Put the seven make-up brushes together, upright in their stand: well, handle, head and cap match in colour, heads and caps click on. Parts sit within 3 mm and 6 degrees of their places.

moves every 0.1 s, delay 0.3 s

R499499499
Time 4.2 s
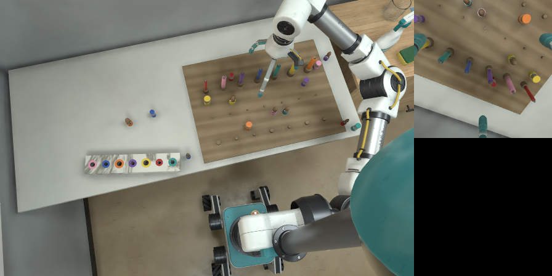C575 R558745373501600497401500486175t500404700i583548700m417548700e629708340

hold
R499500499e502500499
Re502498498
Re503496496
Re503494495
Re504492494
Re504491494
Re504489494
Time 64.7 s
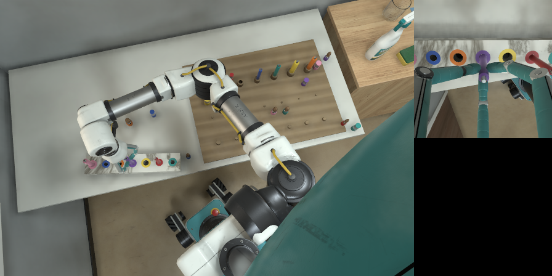C575 R424779303502600503588500452010t500490699i510507699m490506699e502709347

R500506499i482492493
R500505499t500509497i483492493m518492493
R499503499
hold
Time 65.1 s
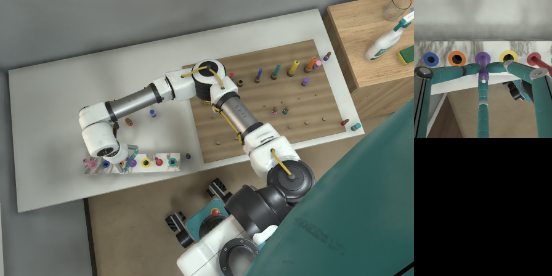C575 R424781303502600503588500452009t500490699i510506699m490506699e503710347

hold
Ri484493493m517493493
R500499499
hold
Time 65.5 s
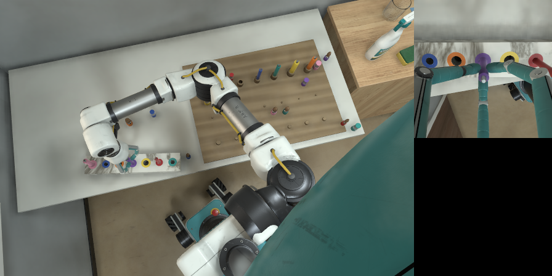C575 R424783303502600503588500452009t500490699i510506699m490506699e503711346

Rt500506498i488494495m513494495
Rt500502500i496498499m504498499
Rt500499500i501500500m499500500
Rt500499500i501501500m499501500
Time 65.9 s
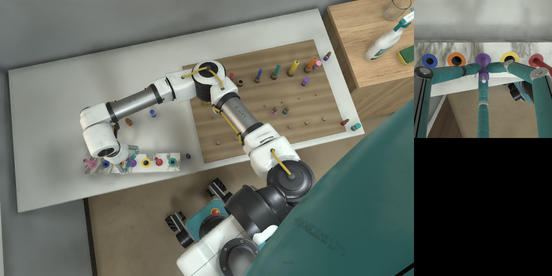C575 R424783303502600503588500452010t500490699i510506699m490506699e503711346

Rt500498500i501501500m499501500
Rt500498500i501501500m498501500
Rt500494500i504503500m495503500
Rt500490500i508504500m492505500
Rm493504500
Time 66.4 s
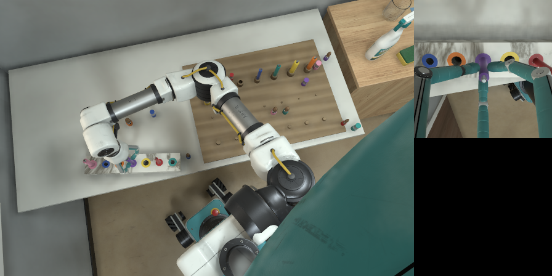C575 R424783303502600503588500452014t500487699i512508700m488507700e503711346

Rt500495500
hold
Rt500499500
hold
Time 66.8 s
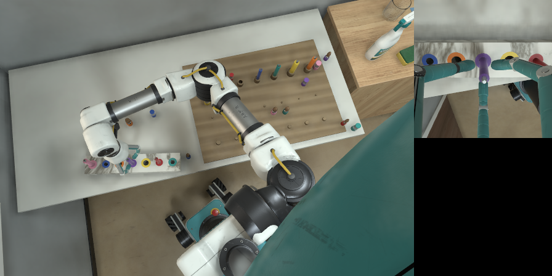C575 R424783303502600503588500452032t500478699i519511700m481512700e503711346

R500497498
R500495498
R500491498
R500489498
R500485498
R500482498
